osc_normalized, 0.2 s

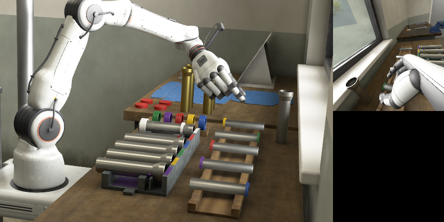R 611 321 148, 73 5 -69, 7 -100 0, 37, tips 21 26 177, 22 107 178, 9 62 106, -14 57 94, -31 56 84. Camera 750 -1450 495, -20 95 -23, 97 22 5

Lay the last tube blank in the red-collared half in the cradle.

[0.165, 0.113, -0.096, 0.005, -0.169, 0.009, 0.46, 0.000, 0.000, 0.000, 0.000, 0.000, 0.000, 0.000, 0.000, 0.000, 0.000, 0.000, 0.000, 0.000, 0.000, 0.000]
